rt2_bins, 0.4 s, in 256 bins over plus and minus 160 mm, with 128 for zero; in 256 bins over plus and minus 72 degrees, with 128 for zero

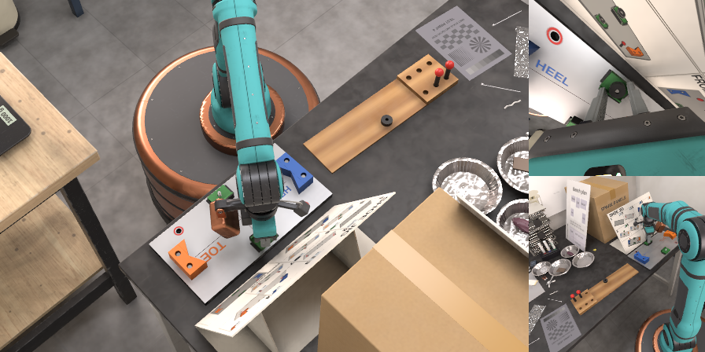R 434 -460 49, 0 0 -100, 61 -79 0, 36. Camera 861 -1051 1528, -29 42 -86, 85 52 -4

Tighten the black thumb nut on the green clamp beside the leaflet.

0 128 128 128 128 128 208 172
